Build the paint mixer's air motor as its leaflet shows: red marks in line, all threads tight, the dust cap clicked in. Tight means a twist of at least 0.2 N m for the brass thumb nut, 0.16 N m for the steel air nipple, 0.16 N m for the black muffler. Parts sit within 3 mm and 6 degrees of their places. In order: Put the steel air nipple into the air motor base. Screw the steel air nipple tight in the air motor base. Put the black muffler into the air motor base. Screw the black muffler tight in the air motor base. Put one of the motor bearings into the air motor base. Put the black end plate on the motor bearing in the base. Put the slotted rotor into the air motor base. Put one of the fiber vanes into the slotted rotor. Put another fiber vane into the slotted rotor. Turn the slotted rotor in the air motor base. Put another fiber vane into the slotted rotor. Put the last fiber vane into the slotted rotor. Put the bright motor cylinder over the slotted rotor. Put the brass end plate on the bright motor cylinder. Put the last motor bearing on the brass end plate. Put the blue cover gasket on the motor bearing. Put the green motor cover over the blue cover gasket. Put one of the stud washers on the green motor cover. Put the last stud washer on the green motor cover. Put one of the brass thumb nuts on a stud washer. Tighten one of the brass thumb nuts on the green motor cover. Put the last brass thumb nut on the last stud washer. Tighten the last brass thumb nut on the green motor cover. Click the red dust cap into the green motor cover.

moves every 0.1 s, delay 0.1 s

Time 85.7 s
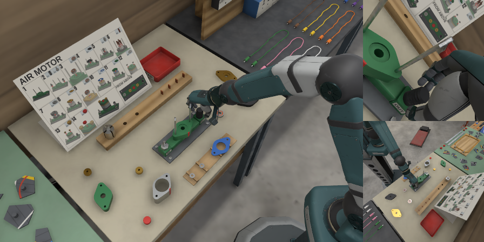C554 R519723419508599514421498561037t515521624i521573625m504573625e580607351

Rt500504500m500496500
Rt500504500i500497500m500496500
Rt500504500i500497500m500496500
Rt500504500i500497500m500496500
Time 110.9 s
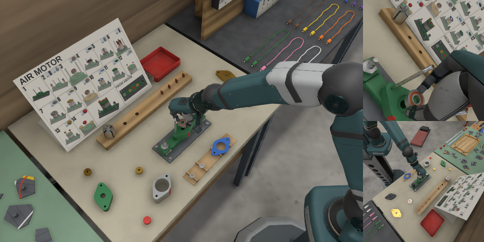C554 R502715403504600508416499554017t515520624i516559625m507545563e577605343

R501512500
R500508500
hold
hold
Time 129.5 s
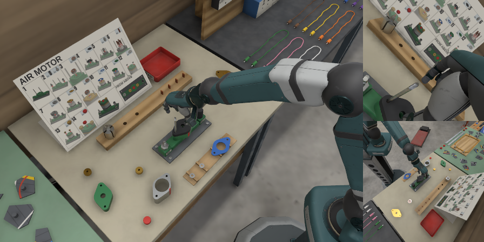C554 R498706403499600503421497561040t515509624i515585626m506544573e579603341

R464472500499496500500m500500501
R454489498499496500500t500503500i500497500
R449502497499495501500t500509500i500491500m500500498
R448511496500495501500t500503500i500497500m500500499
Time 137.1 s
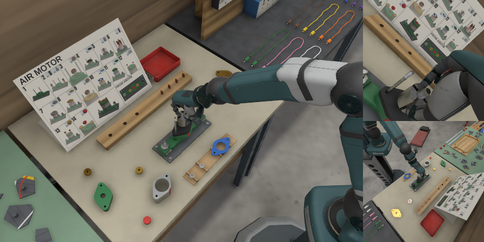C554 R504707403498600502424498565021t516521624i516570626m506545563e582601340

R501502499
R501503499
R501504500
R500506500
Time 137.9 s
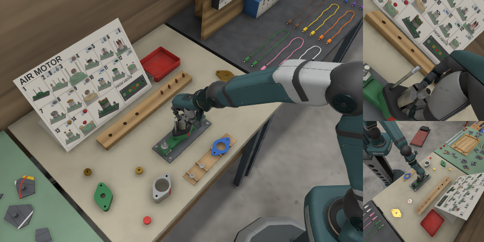C554 R504711403498600502424498565021t516521624i516570626m506545563e580603342

R499501498510483493500
R499500497514479491500
R499500497516478492500
R500500496516479493500
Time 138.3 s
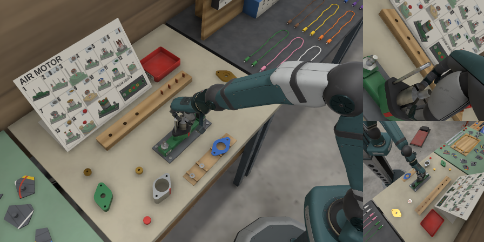C554 R504712403505599515413497549021t516521624i516570626m506545563e579603341

R500501496515481494500
R500501497510488497500
hold
hold
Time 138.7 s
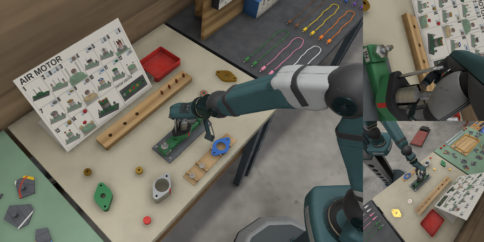C554 R504713402506593535403497524021t516521624i516570626m506545563e579602340

R500501500t500510498i501489497
Rt500503499i500496499
Rt500499500i500501500
Rt500497500i500503500
Rt500495500i500505500
Rt500490500i500511500m500499505
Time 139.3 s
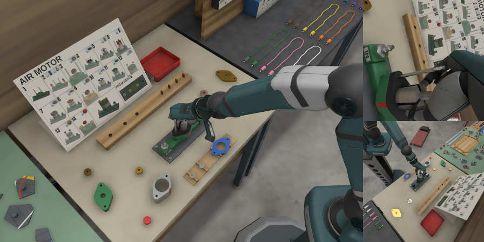C554 R504713402506593536403497524025t516519624i515573626m506545563e579603340

Rt500493500i500509500m500498507
Rt500496500i500505500m500498508
Rm500500506
Rm500501505
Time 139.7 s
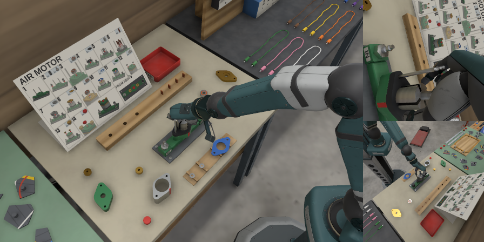C554 R504713402506593536403497524035t516512624i515582626m506542570e579603340

R501499500
R501492500
R501486500
R501486503500501500500
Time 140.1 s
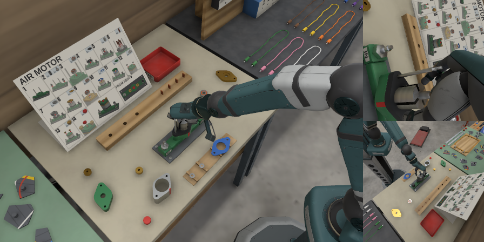C554 R504711402506593536403497524036t516512624i515582626m506543574e580602340

R501491507t500501500i500499500
R499491508
R499485507499501500500
R499471508499502500500t500505500i500495500m500500499
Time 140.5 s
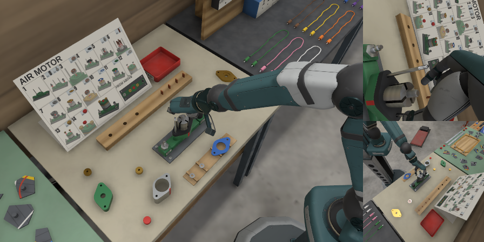C554 R504706405506593536403497525035t516512624i515581626m506544574e582601339

R500460513498504501500t500503500i500497500m500500501
R500467527498507501500t499505500i500496500m500500499
R500485542497510501500m500500501
R500505551496511501500t500503500i500495499m500500499
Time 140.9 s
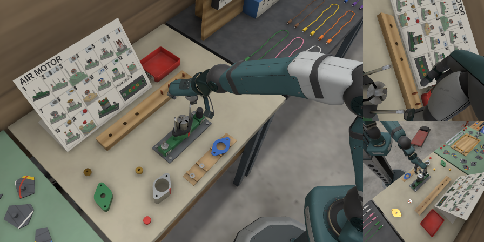C554 R504693412508594533405497532029t515516624i515577626m506544574e585599337

R500516552496512502500t500503500i500497500m500500501
R502521550497511503500i500496500m500500499
R503522550498511503500t500503500i500497500m500500501
R504522551498510503500m499500500
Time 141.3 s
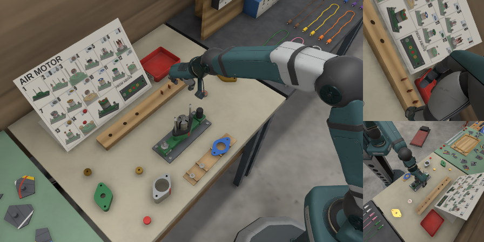C554 R504700433510596525412497548024t515519624i515573626m506543574e579607349

R504522552498510502500t500507499i500493499m500500498
R502523552498510503500t500504500i500497500m500500501
R500524551498510503500i500497500m501500500
R499523548498509503500t500502501m500500501
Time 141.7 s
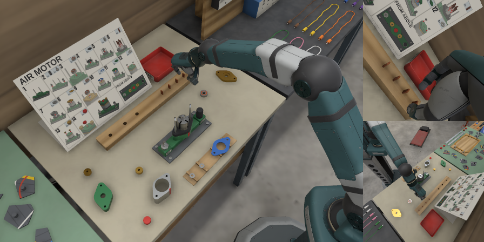C554 R505709453510598520420496560016t515524624i515569625m506543573e574619363

R500522544499508503500t500501500i500497500
R501520535500506502500t500506499i500493499m500500498
R500519524500504502500t500502500i500499500m500500501
R500518512t500507499i500495499m500500499
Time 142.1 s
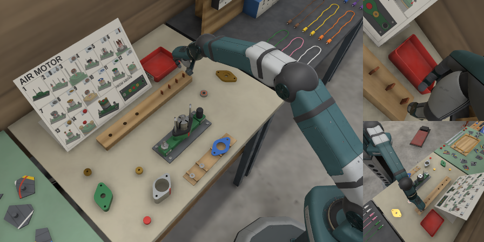C554 R505717469509598516427496568011t515527624i516564625m506543573e571635375

R501518504t500501500i500499500m500500501
R501511500t500499500i500502500
hold
R500500500500500500500
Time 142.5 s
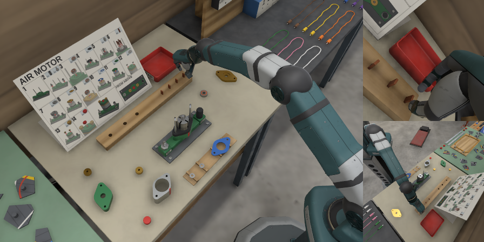C554 R505723471508598516428495569010t515529624i516565625m506543574e570641377

hold
hold
R499508501
R499514501
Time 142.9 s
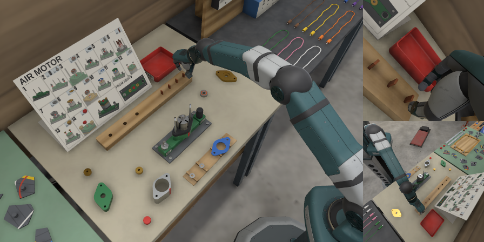C554 R505724471509598516428495569012t515528624i516567625m506543574e570641377

R499513501
R499505501
hold
hold
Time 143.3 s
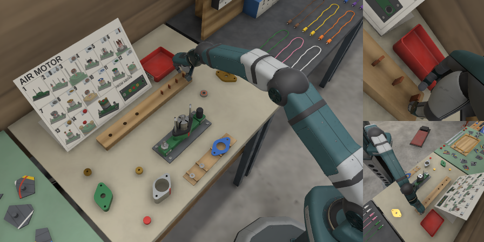C554 R504727472509598516428495569012t515528624i516567625m506543574e569644378

Rt500504500i500497500
hold
hold
Rt500503500i500497500
Rt500503500
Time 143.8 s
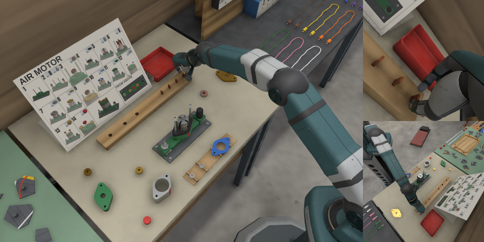C554 R504727472509598516428495569007t515531624i516564625m506543574e569644378

Ri500497500
Rt500503500i500497500
Rt500503500i500497500
Ri500497500
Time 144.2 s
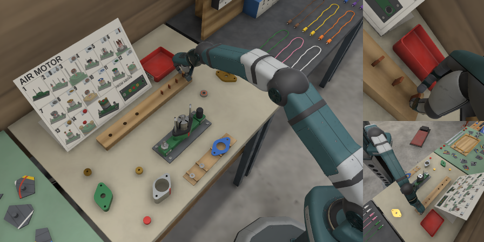C554 R504727472509598516428495569003t516534624i516561625m506543574e569644378

Rt499498500i500497500
R500499500i500496500
R501493500t500503499i500498499
R501486500t501508498i501496498m500500497
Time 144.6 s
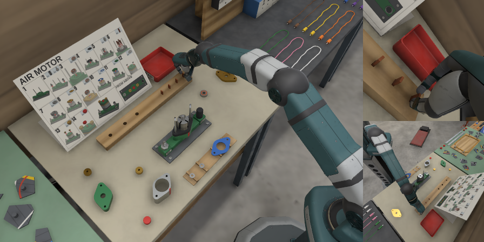C554 R504727472509598516428495569002t515533624i516558625m506543574e569644378

R500482500
R499484500t500506499i501496499m500500497
R499490501i501495499m500500497
Rt500504499m500500497
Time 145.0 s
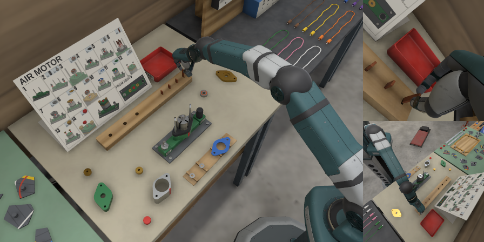C554 R504721472508598516428495569000t516536624i516558625m507543571e570641377

Rt500505499i500494498m500500497
hold
R500499498m500500497
R500493490
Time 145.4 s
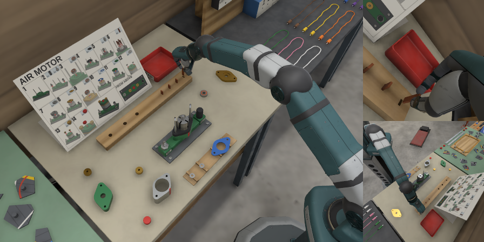C554 R504720472509598516428495569000t515535624i516557625m507544568e570641377

R500486479499499500500
R500481463498498500500t501506498m500501498
R499480452497498500500
R497480446497497500500
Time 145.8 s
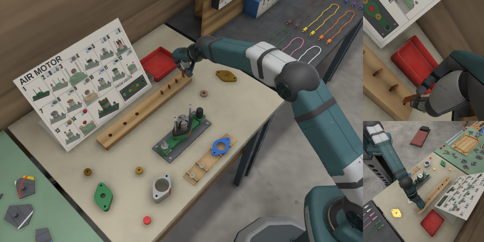C554 R504716464508598515427495568000t515535624i516557625m507544565e571632372

R495481446496497500500
R494482446496497500500
R495482445496496500500
R495482444496496499500
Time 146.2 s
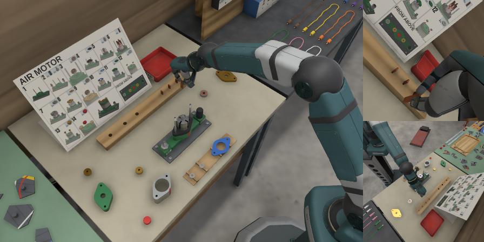C554 R503708442507599512424497565000t515536624i516557625m507545564e574616360

R494482445496496499500
R495481448497496499500
R496481451497495499500
R497486460497496499500
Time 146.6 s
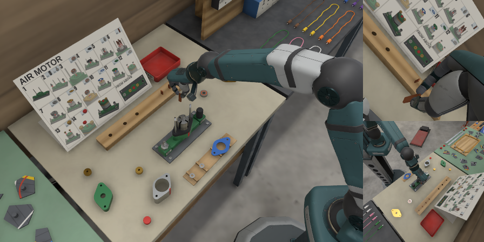C554 R501701420506599508420500560000t515536624i516557625m507545564e579606347

R496494471
R497501481498498500500
R497505487
R498508493
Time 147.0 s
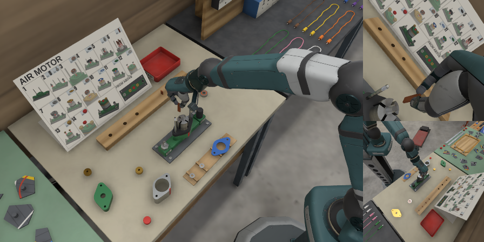C554 R500697408506600506417502556000t515536624i516557625m507545564e581602341

R499510498
R499508499
hold
hold
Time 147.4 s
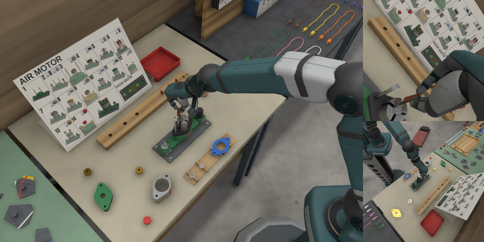C554 R500701406506600505417502556000t515536624i516557625m507545564e580602341

R500500500
hold
R501500500
R502501499
R502502499
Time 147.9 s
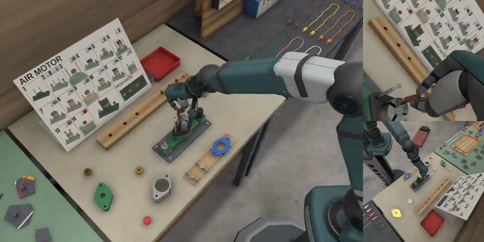C554 R500701406506600505417502556000t515536624i516557625m507545564e580602341

R501503499
R500503500
R500503501
hold
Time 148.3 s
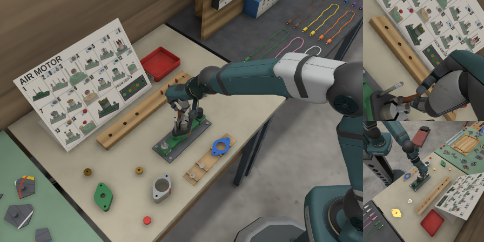C554 R500702406506600505417502556000t515536624i516557625m507545564e580602341

hold
hold
R501501499t500505499i500497500m500500501
R501502499t500504499i500498500
R501502499t500503499i500499499m500499502
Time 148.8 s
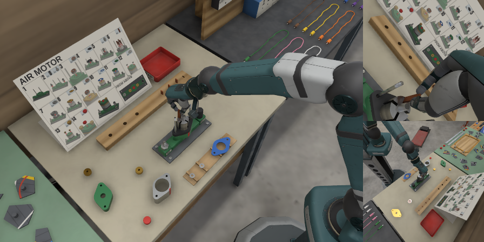C554 R501702406506600505417502556001t515536624i516558625m507545564e580603341

R501502499i500498499m500499503
Rt500502499
Rt500501500i500499500
Ri500499500m500500499
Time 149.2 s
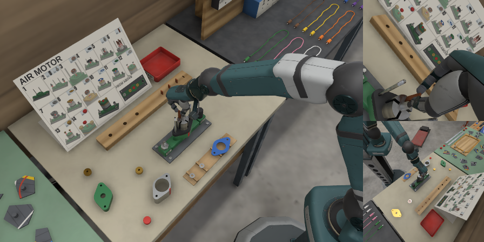C554 R501703405506600505417502556000t515536624i516559625m507544567e580603341

Rt500499500i500501500
Rt500497500i500503500
hold
hold
Rt500498500m500500502
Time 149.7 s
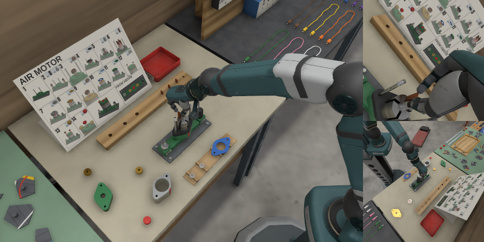C554 R501703405506600505417502556004t515534624i516561625m507544566e580603341

Rt500498500m500500505
hold
Rm499500505
Rm499500502
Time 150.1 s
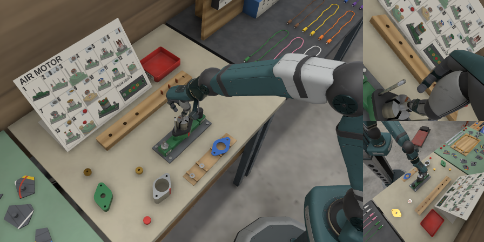C554 R501703405506600505417502556006t515531624i516562625m507543570e580603341

Rm500500502
Rm500500502
R500499501
R500492506500501500500
R500485515501502500500t500499500i499501500
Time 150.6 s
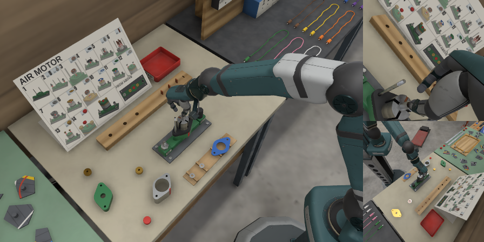C554 R501703406507600505417502556006t515531624i516562625m506543574e580603341

R498488532502503500500
R497498546502504500500t500498500i499502500
R497509552502505501500i500501500
R499516552503505501500i500501500
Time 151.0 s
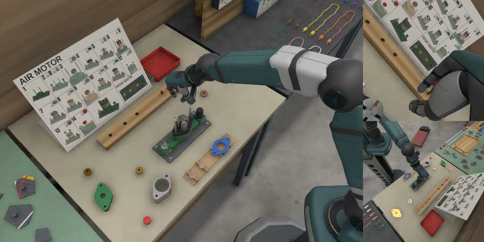C554 R500700420507600507420501560008t515530624i515564626m506543574e579605346

R500518551503504501500i500501500
R498519551503504501500t501499500i500502500
R496521551503504501500
R495522550503503501500t500498500
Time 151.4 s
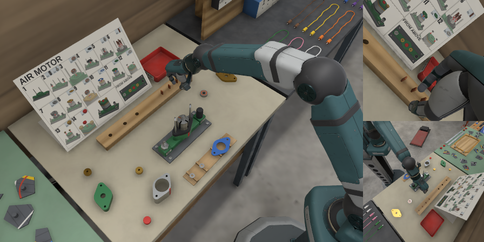C554 R499707440506599509424499565010t515529624i515565625m506543574e573615358

R496523548503503501500t500499500
R498523545503502501500
R499519535503502501500
R500515524i500501500
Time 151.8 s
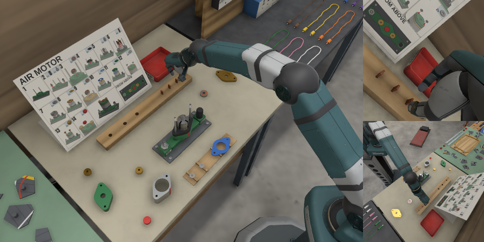C554 R497716459506599512426496568012t515528624i515565625m506543574e569631370

R501515513
R502516506501500500500
R502512502
hold
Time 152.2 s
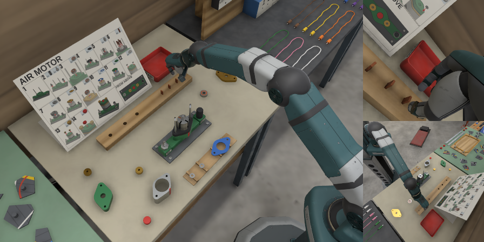C554 R498722464506599513427495568012t515528624i515566625m506543574e567639374

hold
hold
R499508499
R499515499
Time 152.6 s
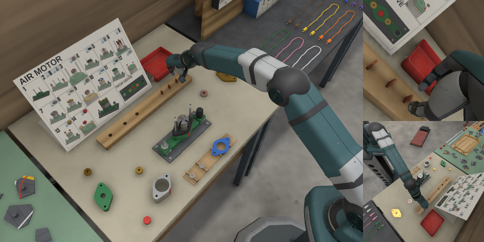C554 R498723464506599514427495568012t515528624i515566625m506543574e567639374

R499514499
hold
hold
R500500500t500504500i500495500
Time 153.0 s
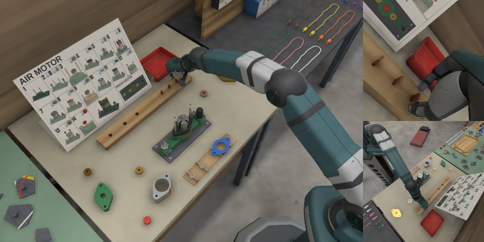C554 R498727464506599514427495568012t515528624i515566625m506543574e567641375

hold
Rt500504500i500495500
Rt500504500i500494500
Rt500504500i501495500
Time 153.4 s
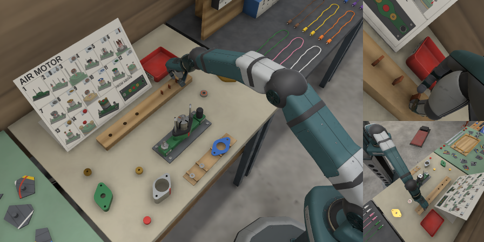C554 R498727464506599514427495568006t515532624i516561626m506543574e567641375

Ri501494500
Rt500504500i501494500
Rt500502500i500496499
Rt501506498i501493497m500500497
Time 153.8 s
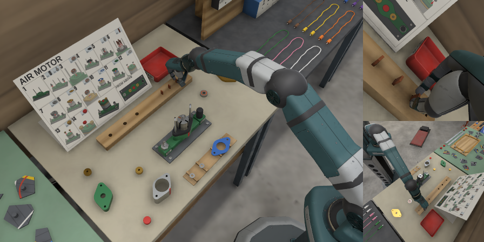C554 R498727464506599514427495568001t515534625i516557627m506543574e567641375

hold
R500499500t500509497i501492497m500500497
R500494500i501492498m500500497
R500488500t500508498m500500497
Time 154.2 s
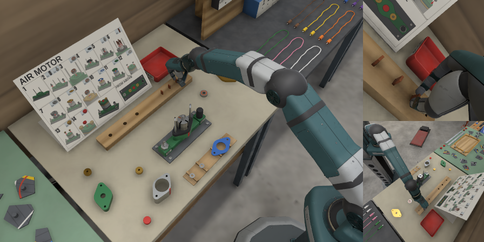C554 R498727464506599514427495568000t515534624i516556625m506543571e567641375

R501485499t501508498m500500497
R501485500
R501490500m500500497
hold
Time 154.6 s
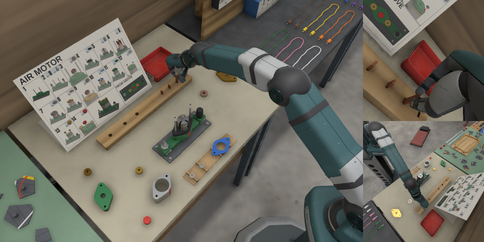C554 R498721464506599514427495568000t515535624i516556626m506544568e568638374

hold
Rm500501498
R500499499
R501492492
R503483484500499501500
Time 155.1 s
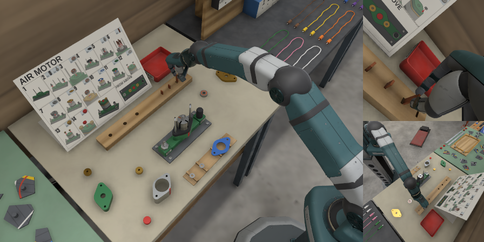C554 R498721464506599514427495568001t515535624i516556626m506545565e568638374

R505474471
R507469460500498501500
R507469454500497501500
R507470453500497501500
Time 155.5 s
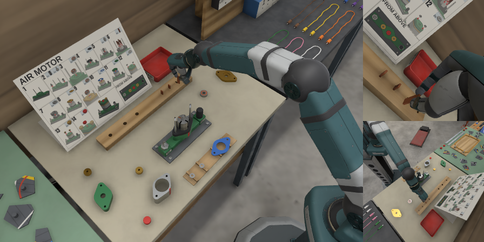C554 R500710451504599515426493567001t515535624i516556626m506545565e571625366

R508470452500497502500
R509468451500497502500
R508468452499497501500
R507469453499497501500
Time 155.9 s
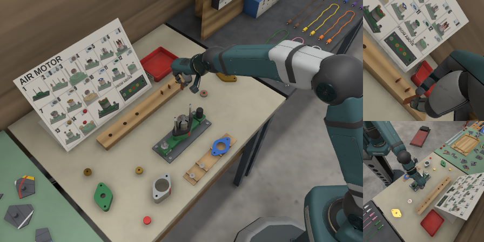C554 R503698432500599516423490563001t515535624i516556626m506545565e579608352

R506471454499496501500
R506475454499496501500
R506491457499496501500
R505509462499497501500
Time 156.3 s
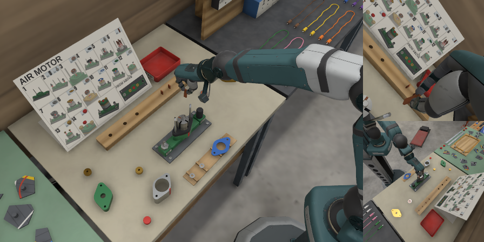C554 R506687413498599516420489559001t515535624i516556626m506545565e588598338

R503517472499498501500
R501516481499498501500
R500510487
R499506489500498500500
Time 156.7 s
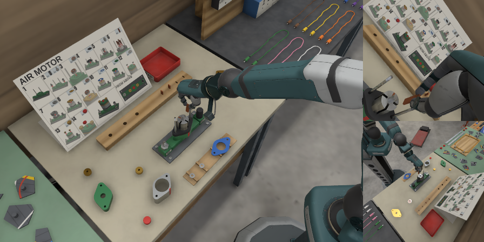C554 R508693402496599515418488557001t515535624i516556626m506545565e591596332

R500506493t502508498
R500509496
R500511499499500500500
R500511499
